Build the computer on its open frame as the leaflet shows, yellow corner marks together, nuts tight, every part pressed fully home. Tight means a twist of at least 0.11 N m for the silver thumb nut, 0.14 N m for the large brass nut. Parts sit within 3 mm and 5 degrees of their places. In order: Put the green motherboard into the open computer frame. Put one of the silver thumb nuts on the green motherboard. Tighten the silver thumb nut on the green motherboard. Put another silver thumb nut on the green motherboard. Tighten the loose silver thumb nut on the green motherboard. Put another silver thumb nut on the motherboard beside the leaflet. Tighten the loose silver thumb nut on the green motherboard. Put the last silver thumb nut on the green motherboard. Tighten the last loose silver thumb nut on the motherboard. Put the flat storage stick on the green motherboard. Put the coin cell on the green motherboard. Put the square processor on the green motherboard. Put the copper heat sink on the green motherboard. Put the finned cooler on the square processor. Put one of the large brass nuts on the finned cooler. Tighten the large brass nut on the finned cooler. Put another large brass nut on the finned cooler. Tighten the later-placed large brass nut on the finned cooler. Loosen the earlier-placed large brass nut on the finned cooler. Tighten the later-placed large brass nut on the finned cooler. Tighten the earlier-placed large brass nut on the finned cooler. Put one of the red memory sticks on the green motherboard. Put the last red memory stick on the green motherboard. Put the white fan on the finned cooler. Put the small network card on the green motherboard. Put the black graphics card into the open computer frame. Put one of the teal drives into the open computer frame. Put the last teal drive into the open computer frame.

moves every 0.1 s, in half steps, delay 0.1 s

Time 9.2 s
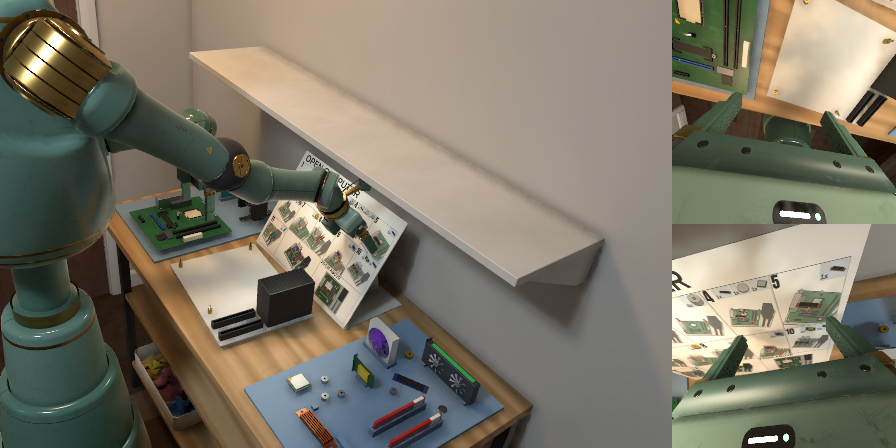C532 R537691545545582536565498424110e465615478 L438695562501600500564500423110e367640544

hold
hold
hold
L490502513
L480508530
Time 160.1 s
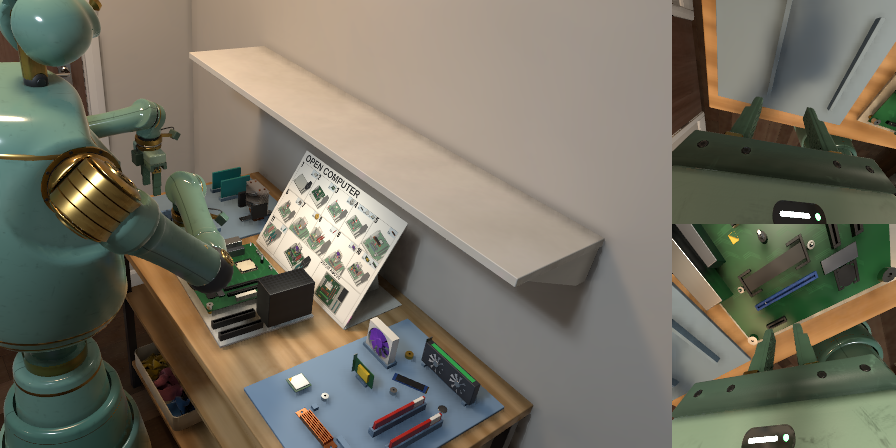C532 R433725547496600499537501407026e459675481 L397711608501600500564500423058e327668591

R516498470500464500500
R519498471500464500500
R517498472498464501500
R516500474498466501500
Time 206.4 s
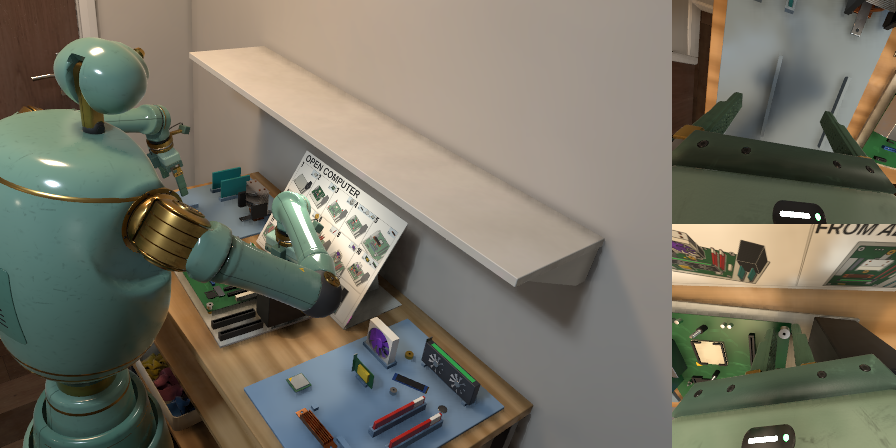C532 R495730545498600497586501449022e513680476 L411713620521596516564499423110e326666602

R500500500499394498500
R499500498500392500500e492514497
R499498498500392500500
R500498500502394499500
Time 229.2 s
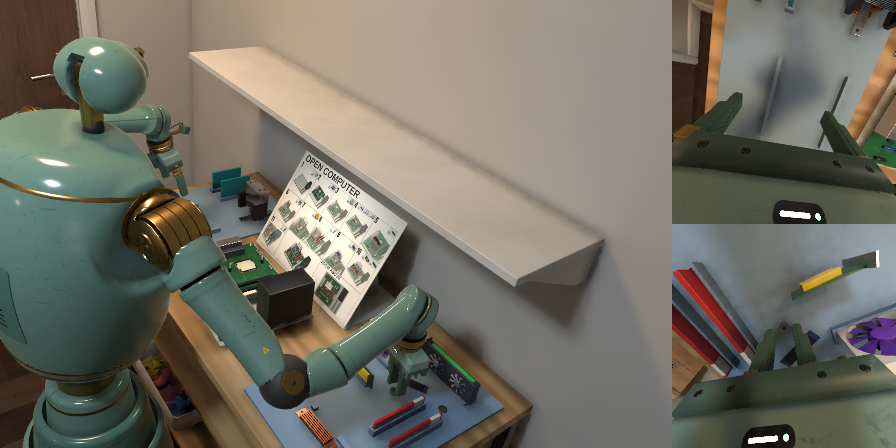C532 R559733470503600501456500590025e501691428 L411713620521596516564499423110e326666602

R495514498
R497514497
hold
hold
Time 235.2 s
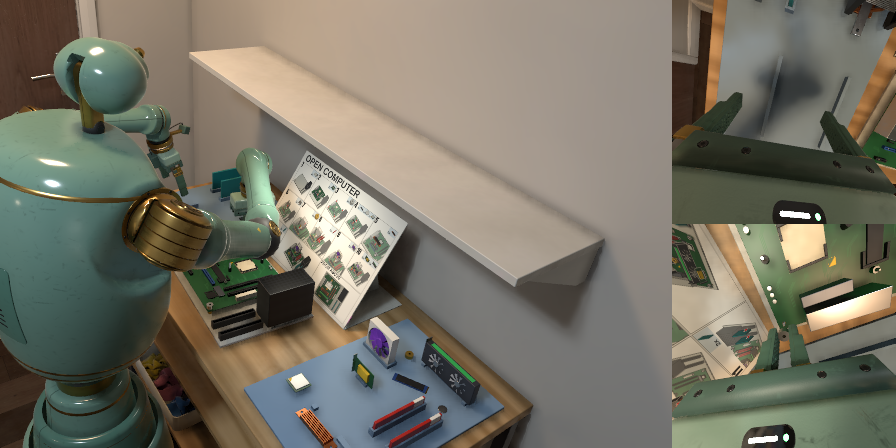C532 R466725588498600503412500452015e479679517 L411713620521597516564499423110e326666602

R501508497500484500500
R499508498500482500500
R499510498500482500500
R500510500500484500500
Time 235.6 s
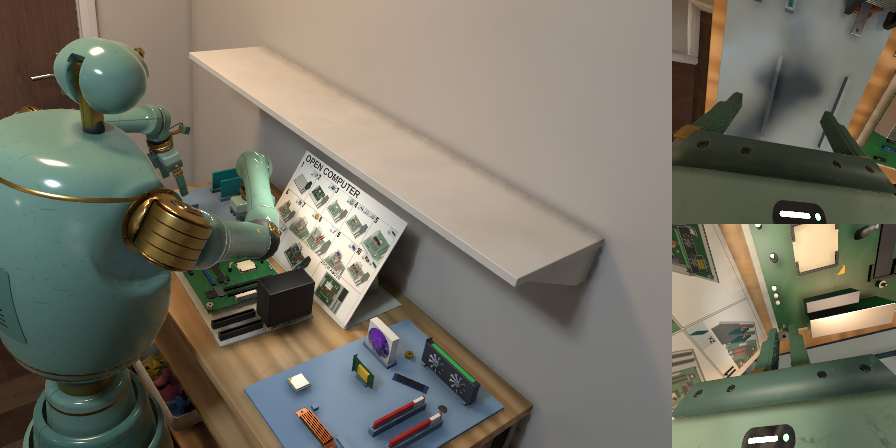C532 R466727587498600503419500441015e479679517 L411713620521597516564499423110e326666602

R502506499500488500500
R499502498500490500500
hold
hold
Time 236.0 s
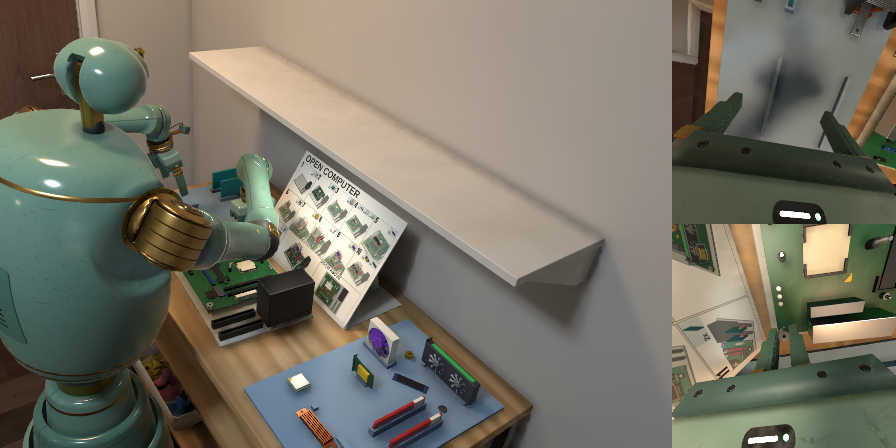C532 R467728587498600502425500434015e479680517 L411713620521597516564499423110e326666602

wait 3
R500500500
hold
R498502501
R498504501
R500504500
R499504498
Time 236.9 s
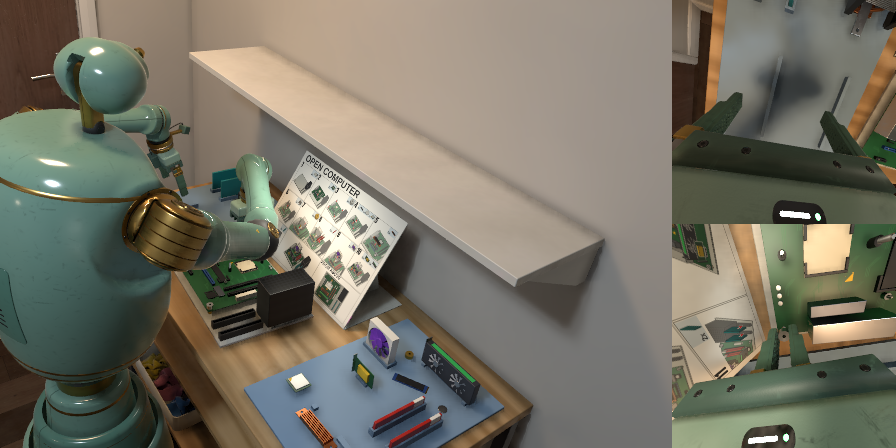C532 R466729588498600502425500434015e478680517 L411713620521597516564499423110e326666602

R499506498
R499508498
R500506500
R499504498
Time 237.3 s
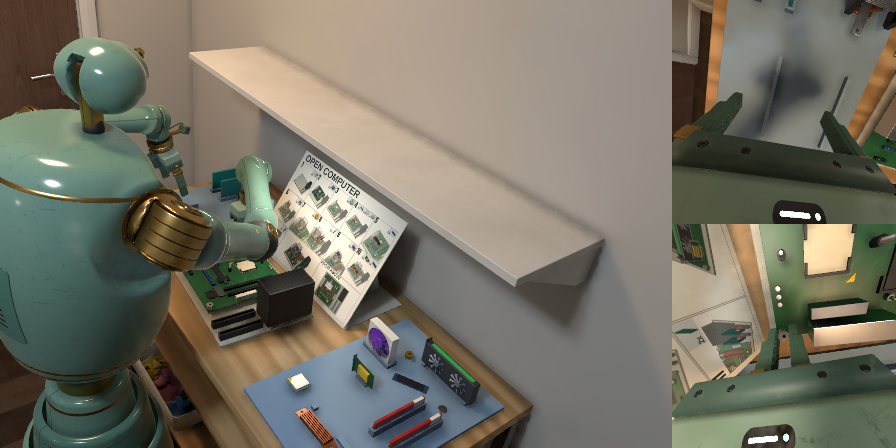C532 R466730587498600502425500434015e478680517 L411713620521597516564499423110e326666602

R499502498
hold
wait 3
R500502500500522500500
R500502500502550499500
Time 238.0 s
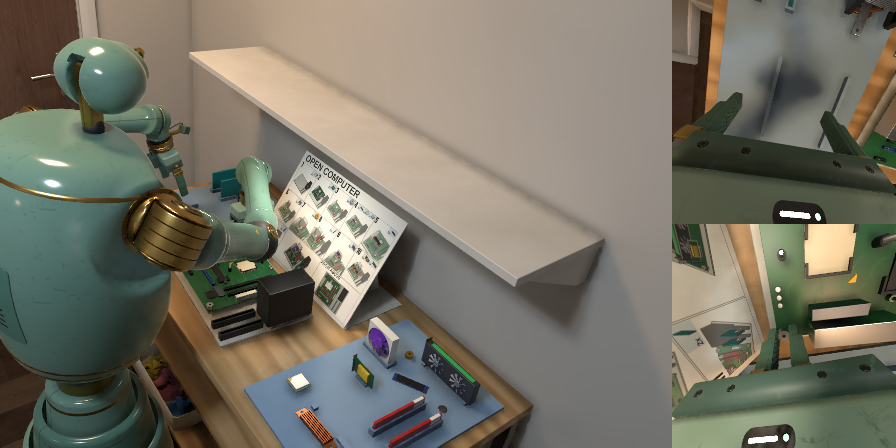C532 R466731587498600502425500434015e478680516 L411713620521596516564499423110e326666602

R500502500502578499500
R499502498500598500500
R500502500500606500500e487510499
R500502500500608500500
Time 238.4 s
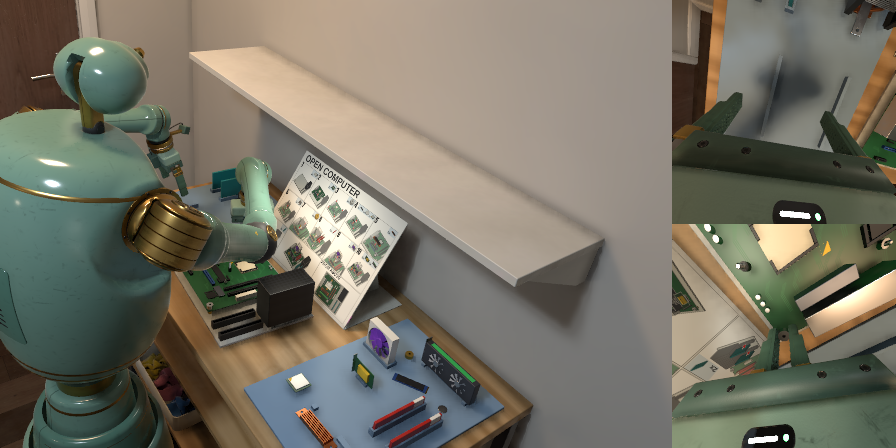C532 R466731588500600503402500482015e477681516 L411713620521596516564499423110e326666602

R500502500500608500500
R500502500500610500500
R500502500500610500500
R500502500500608500500
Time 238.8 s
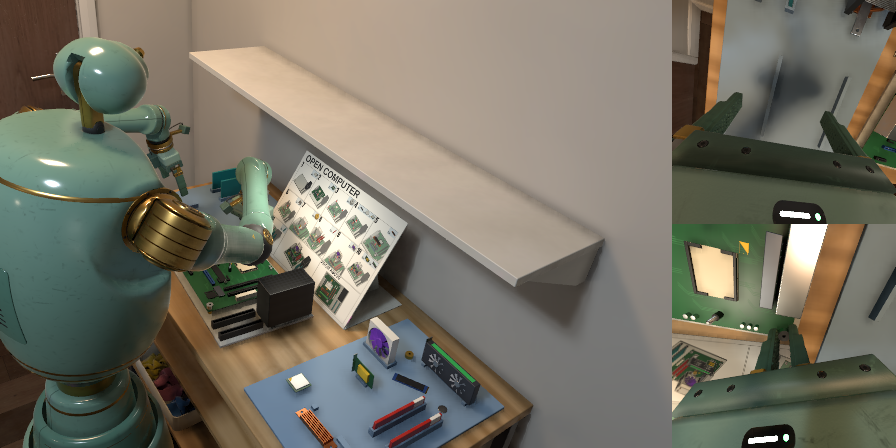C532 R467731589502600502420500560015e475683516 L411713620521596516564499423110e326666602

R500502500500610500500
R500502500499610498500
R499502498499610498500
R499502498500610500500
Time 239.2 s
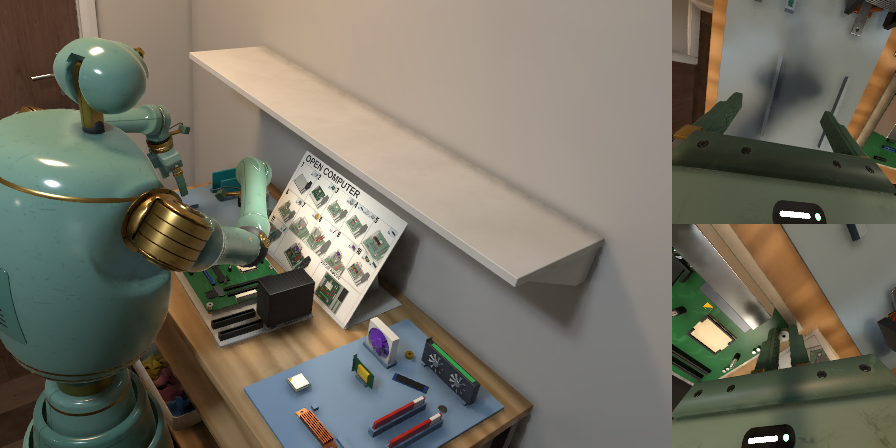C532 R468731589504600500489501599015e472684516 L411713620521596516564499423110e326666602

R499502498500608500500
R500502500500608500500
R500502500500608500500
R500502500500610500500e496502500
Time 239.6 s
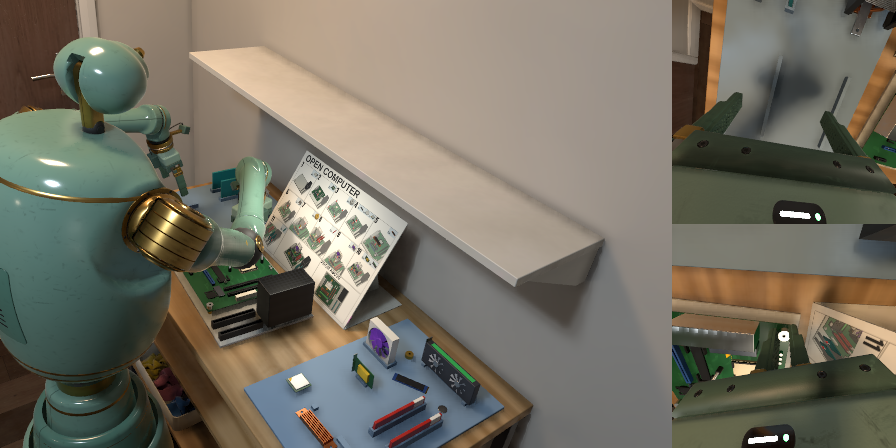C532 R468731588503600497566501576015e469685516 L411713620521596516564499423110e326666602

R500502500500610500500
R500502500500610500500e504500499
R500502500500610500500
R500502500500608500500e504498499
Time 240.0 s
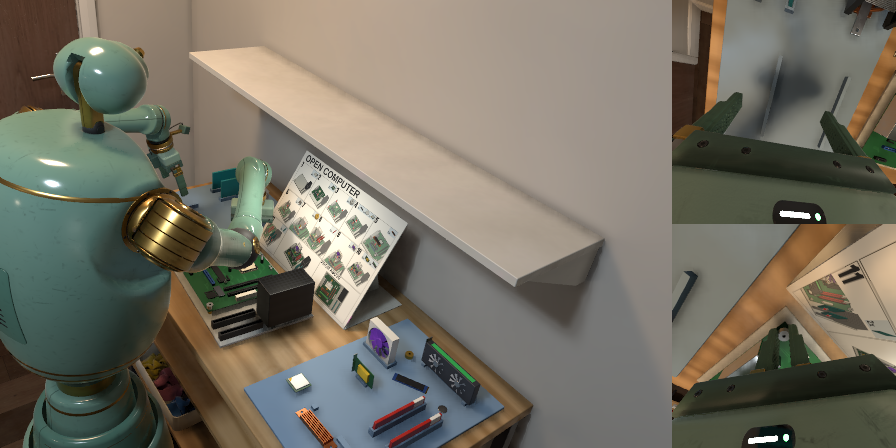C532 R469731588500600496600500503015e468686516 L411713620521596516564499423110e326666602

R500502500502608499500
R500500500502610499500e504500499
R499500498500610500500e504500500
R499502498500610500500
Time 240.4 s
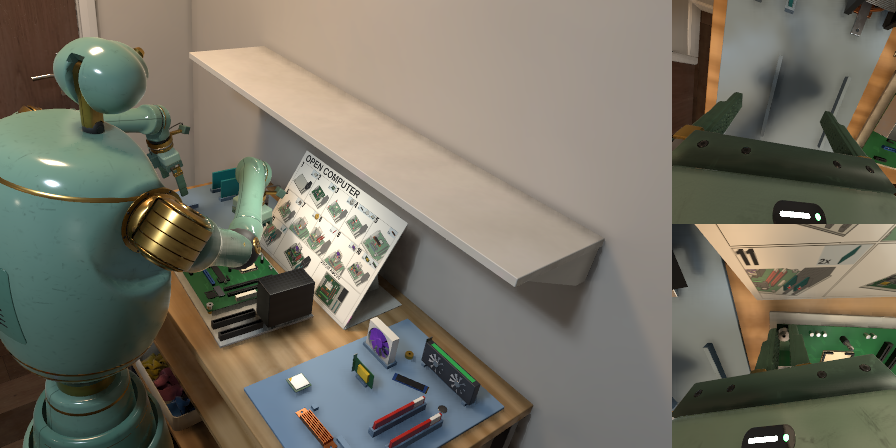C532 R468731587498600498570500429015e469686516 L411713620521596516564499423110e326666602

R497502499500608500500e500500500
R498502501500604500500
R499502498500586500500
R499502498500562500500
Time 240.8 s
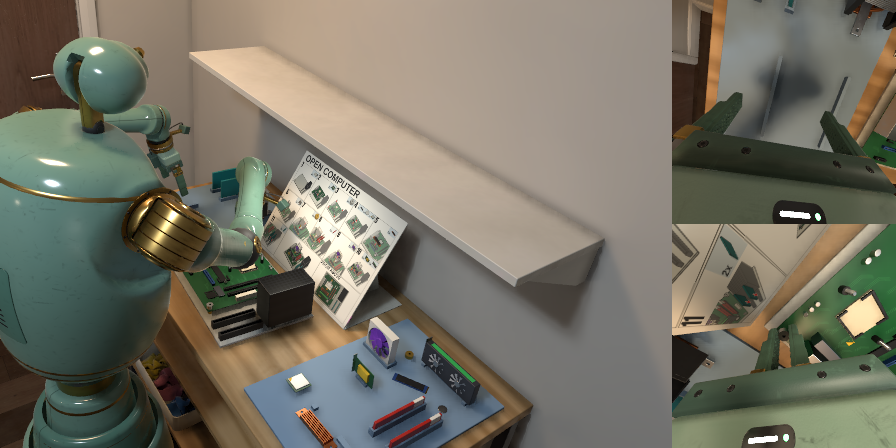C532 R467731587497600500496500400015e468686516 L411713620521596516564499423110e326666602

R499502498500532500500
R499502498500510500500
hold
hold
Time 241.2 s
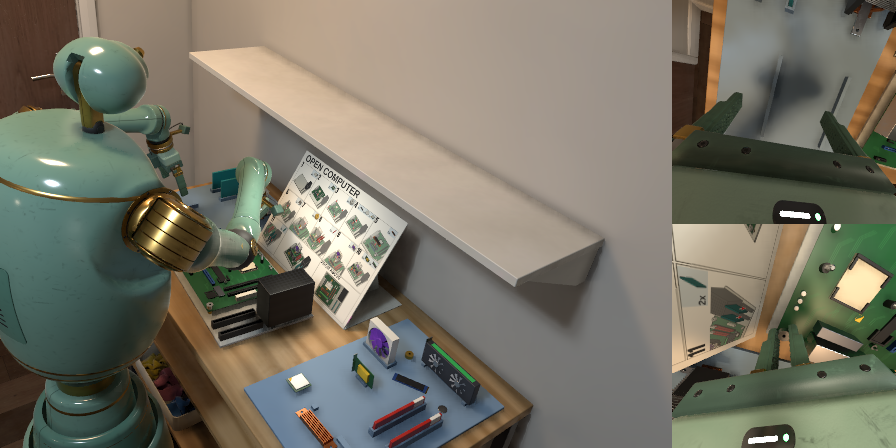C532 R467731587497600501468500405015e466687516 L411713620521596516564499423110e326666602

R497502499500500500514
R497502499500500500506
hold
R500498500
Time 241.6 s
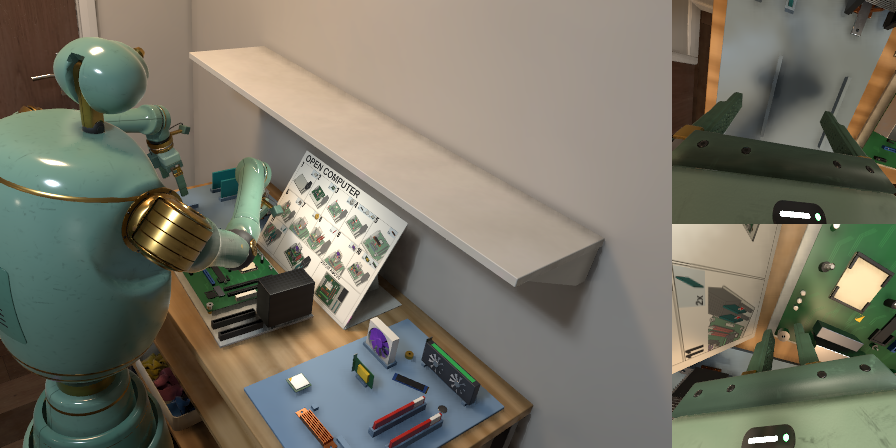C532 R467732587497600501468500405027e466687516 L411713620521597516564499423110e326666602

hold
hold
R500498500500488500500
R500498500500466500500
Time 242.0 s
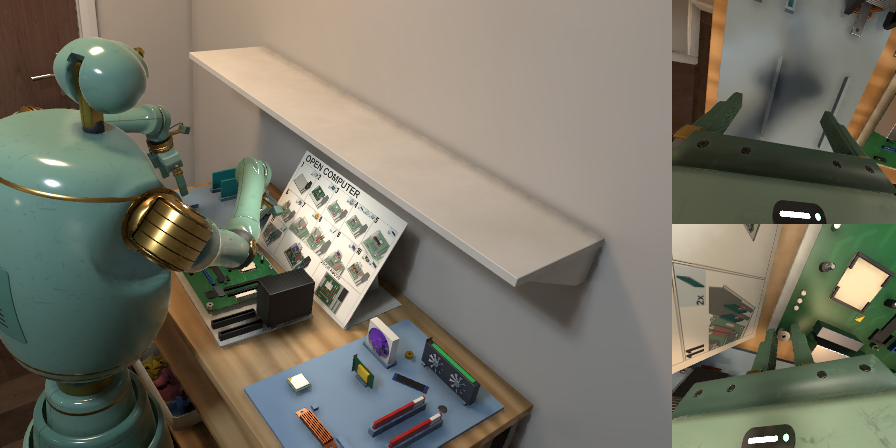C532 R467731587497600501469500405021e466687516 L411713620521596516564499423110e326666602

R500498500500438500500e519496499
R499498498500412500500
R501500497500398500500
R500498500501392502500
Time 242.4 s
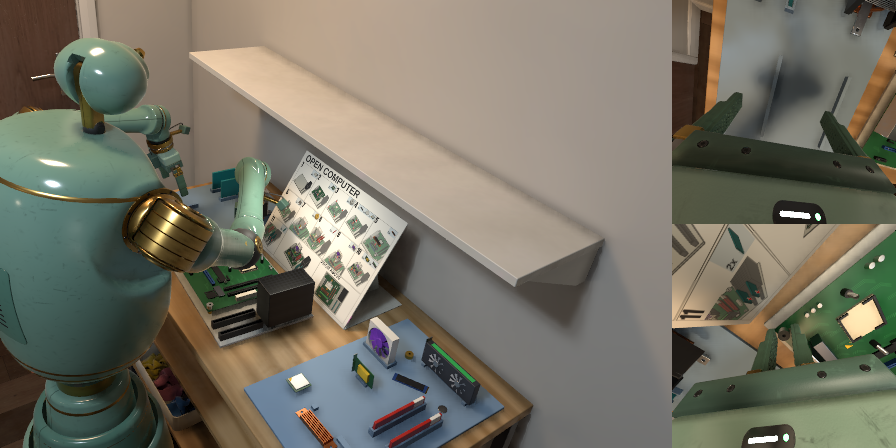C532 R467731587497600499522500402021e469686516 L411713620521597516564499423110e326666602

R502498499498392501500
R502500499498392501500
R500500500500392500500
R499498498501394502500
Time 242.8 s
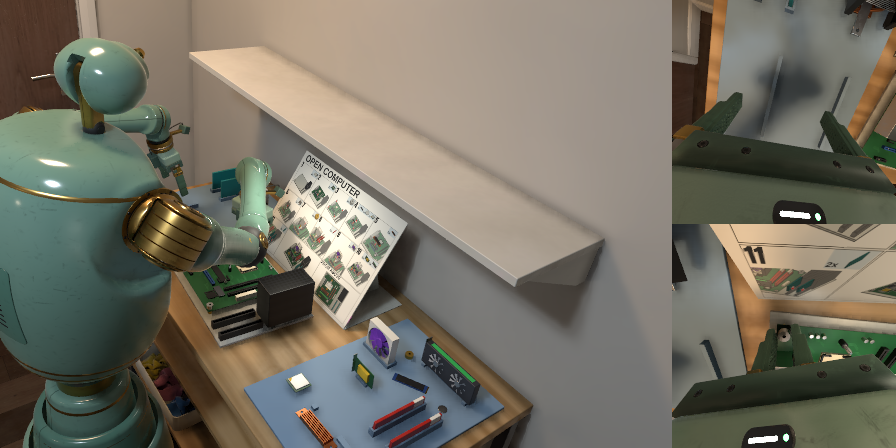C532 R468731587498600496586500450021e472684516 L411713621521596516564499423110e326666602

R499498498500394500500
R500500500500392500500
R500500500500392500500
R500498500500392500500
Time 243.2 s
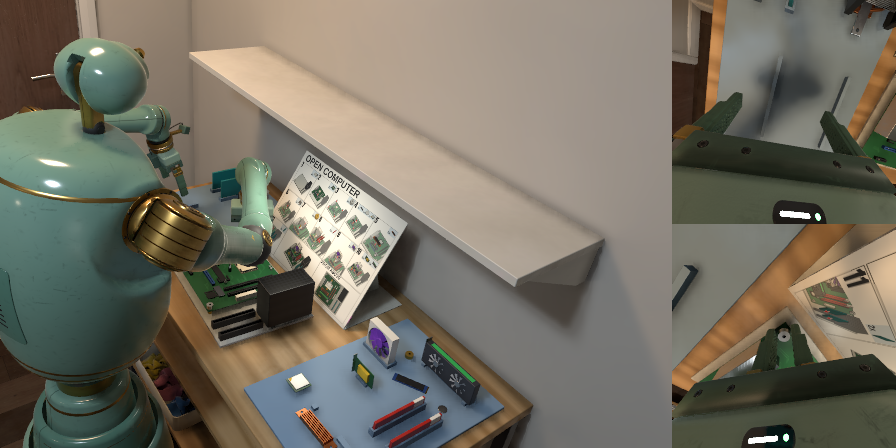C532 R469731588501600496596500529021e475683516 L411713620521596516564499423110e326666602

R499498498500392500500
R499498498498392501500
R499500498500392500500
R500498500500394500500
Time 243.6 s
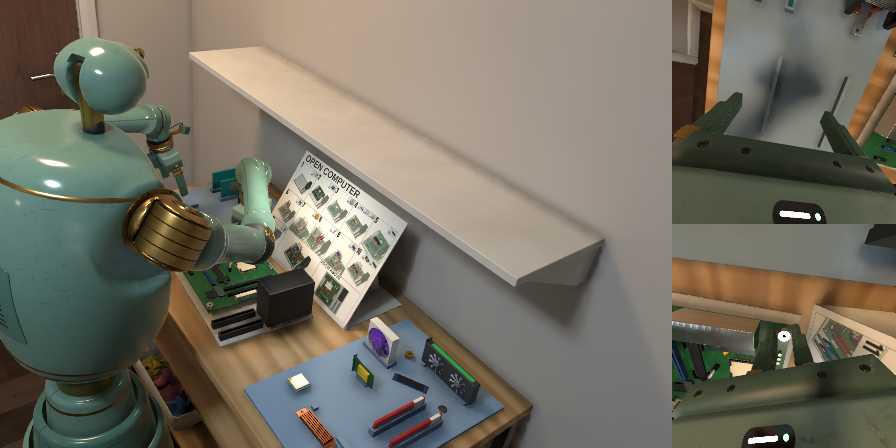C532 R468731589503600498544501590021e476682516 L411713620521596516564499423110e326666602

R500498500500394500500
R497498499500392500500
R499500498500392500500
R500500500500392500500
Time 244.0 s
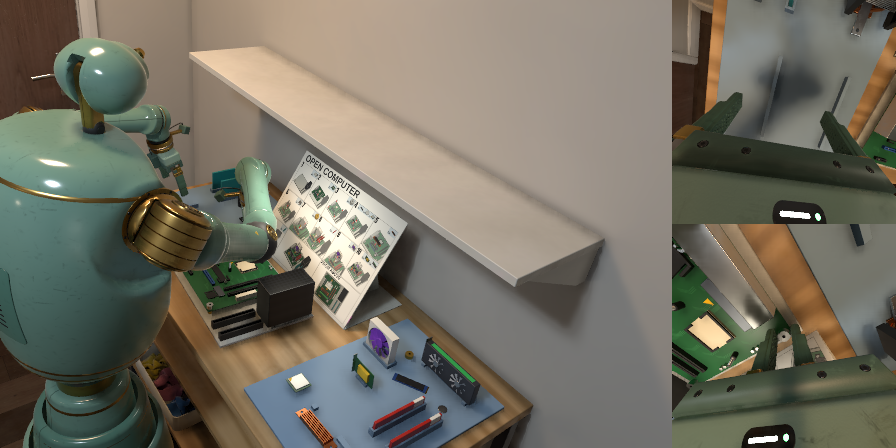C532 R467731589504600501464501593021e478681516 L411713620521596516564499423110e326666602

R500500500500394500500
R500498500501392502500
R502498499500392500500
R502500499500392500500
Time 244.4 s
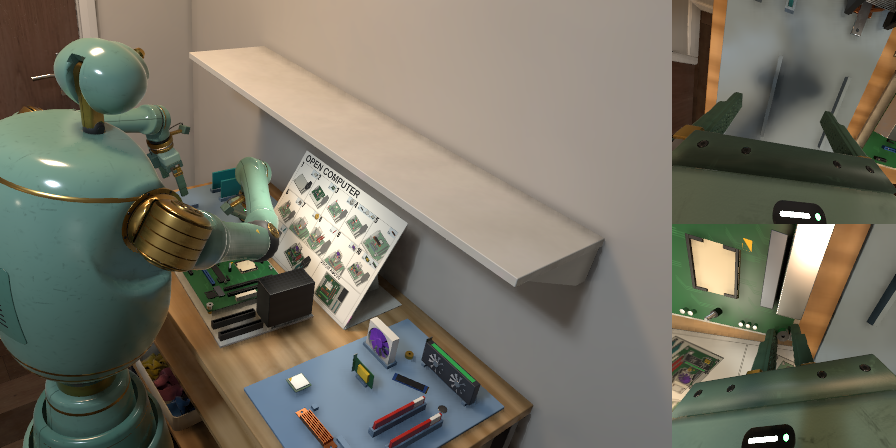C532 R466731589502600503407500537021e479680517 L411713620521596516564499423110e326666602

R499500498500392500500
R499500498500392500500
R500498500500404500500
R500498500498426501500
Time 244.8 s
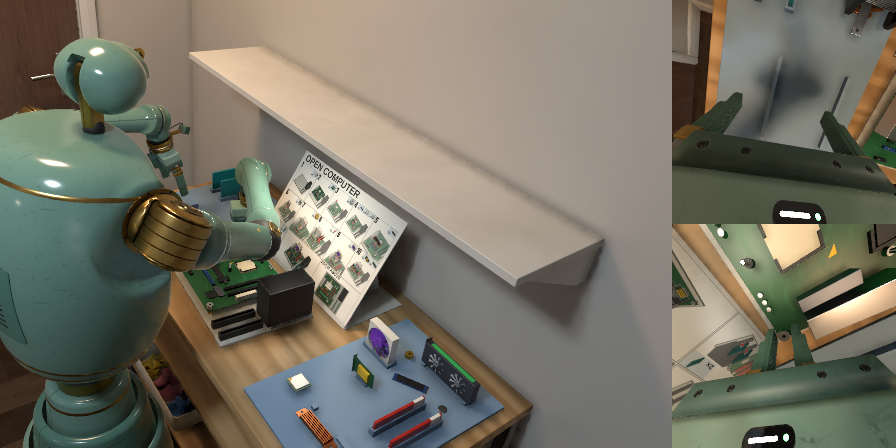C532 R466731588499600503409501458021e480679516 L411713620521596516564499423110e326666602

R499498498500454500500
hold
R500500500500496500500
hold
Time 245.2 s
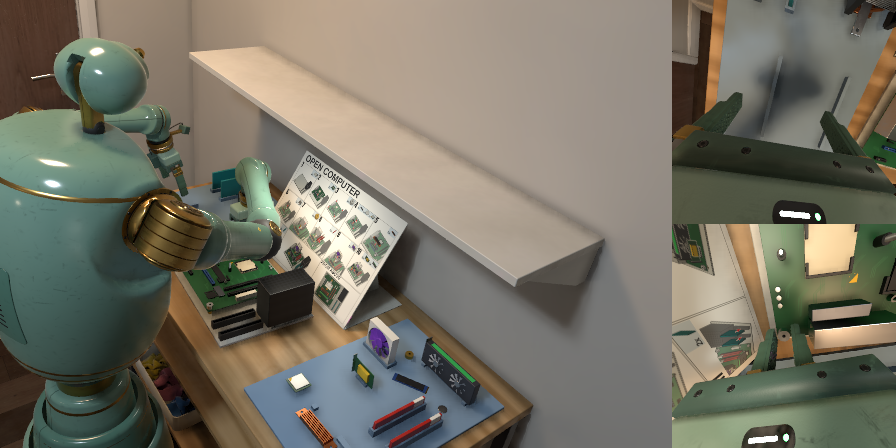C532 R466731587498600503425501434021e480679516 L411713620521596516564499423110e326666602

R500498500500500500479
hold
hold
hold
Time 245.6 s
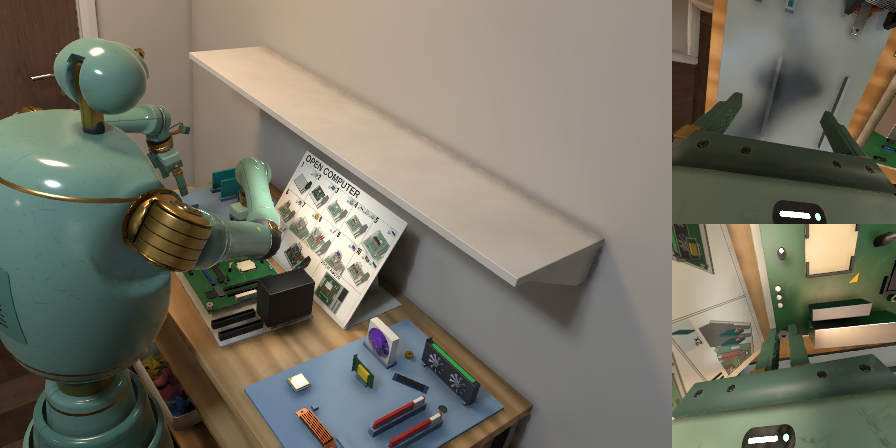C532 R466731588498600503425500434014e480679517 L411713620521596516564499423110e326666602

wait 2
R500498500500512500500
R500498500500534500500
R500498500500562500500
R500498500500588500500
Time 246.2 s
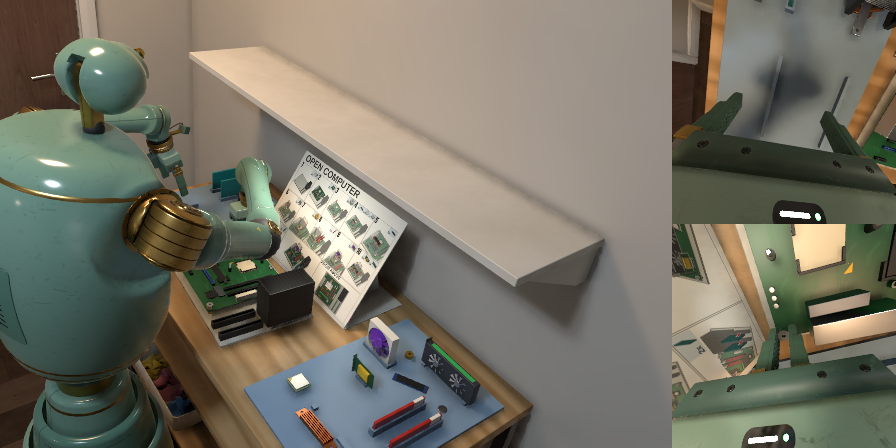C532 R466731588499600503414500449014e479679517 L411713620521596516564499423110e326666602

R499498498502602499500
R499498498502608499500
R499498498500608500500
R499498498500606500500
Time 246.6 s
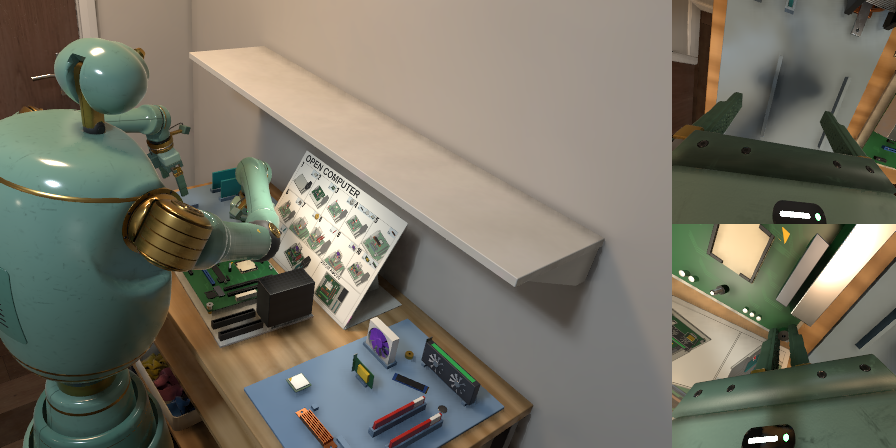C532 R467731589501600503403500524014e479680516 L411713621521597516564499423110e326666602

R499498498500606500500
R499498498500608500500
R497498499500608500500
R497498499500608500500
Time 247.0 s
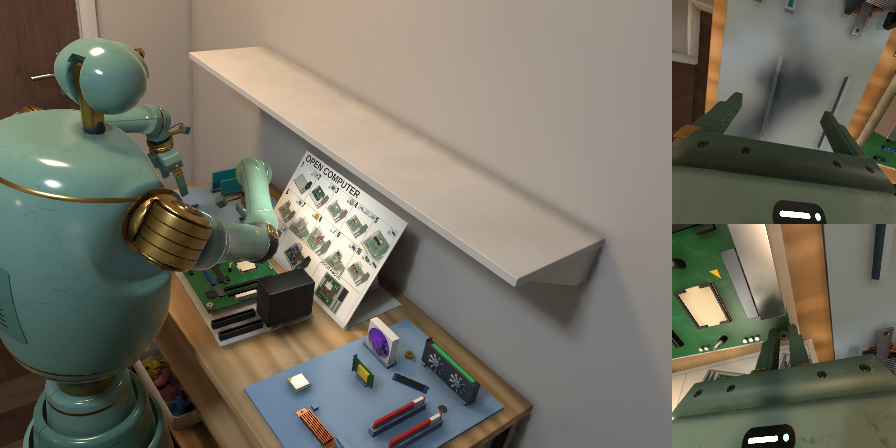C532 R467731589503600501451500587014e478681516 L411713621521597516564499423110e326666602

R497498499500608500500
R497498499500608500500
R497498499500608500500
R498498501500608500500
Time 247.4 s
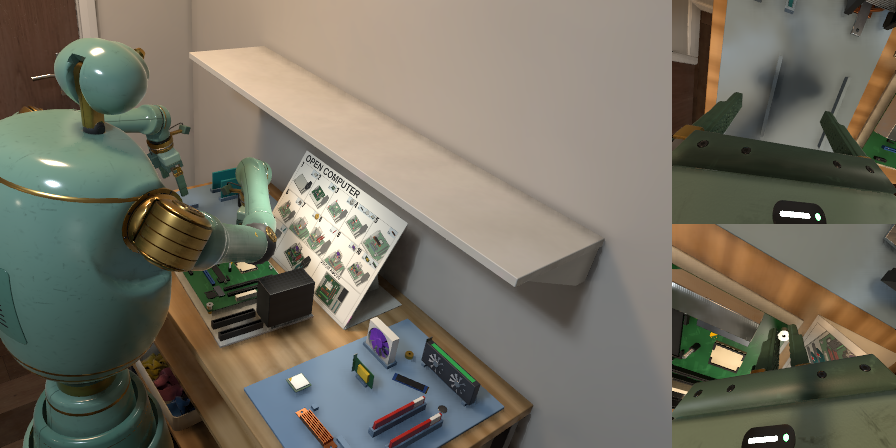C532 R468731589504600498531500595014e477682516 L411713620521597516564499423110e326666602

R498498501500606500500
R498498501500606500500
R498498501500608500500e496500500
R498498501502608499500
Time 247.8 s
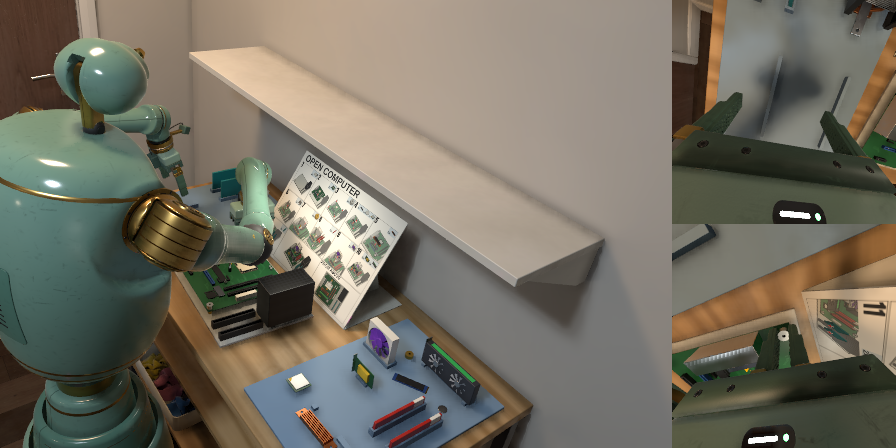C532 R469731588502600496590500543014e475683516 L411713620521597516564499423110e326666602

R498498501502608499500
R498498501500608500500
R498498501500608500500
R499498503502608499500
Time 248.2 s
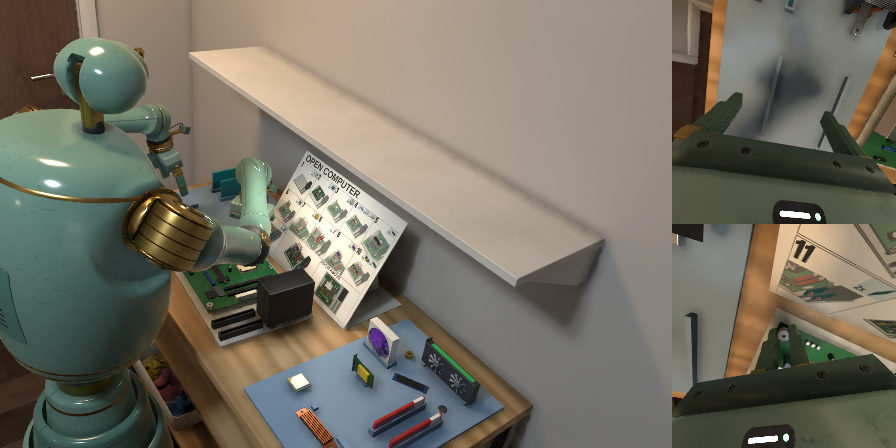C532 R468731587499600496593500462014e474683516 L411713620521597516564499423110e326666602

R499498503502608499500
R498498501502608499500
R498498501502608499500
R500498500502606499500e489504500
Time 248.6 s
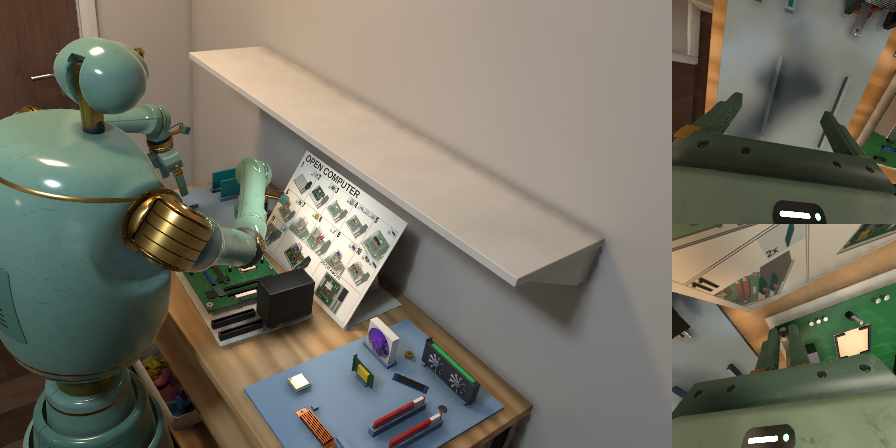C532 R467731587497600498535500406014e471685516 L411713621521597516564499423110e326666602

R500498500500596500500
R500498500500574500500
R500498500500546500500
R500498500500520500500
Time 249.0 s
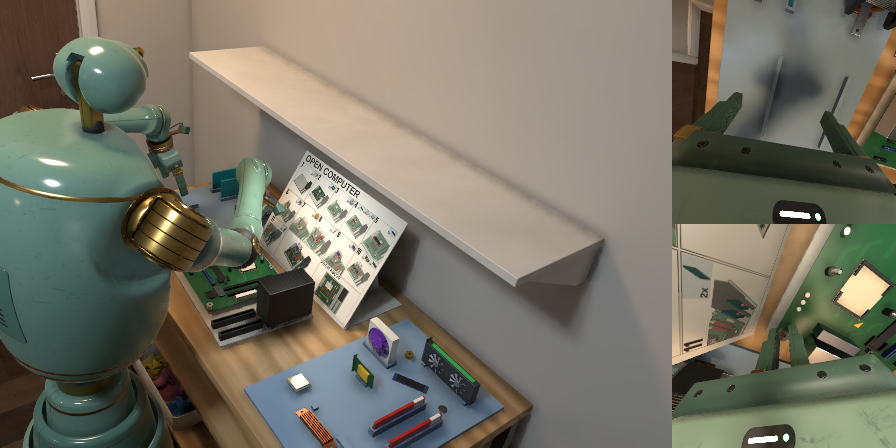C532 R467731587496600501472500404014e468686516 L411713621521597516564499423110e326666602

hold
hold
R500498500500500500514
R500496500500500500506
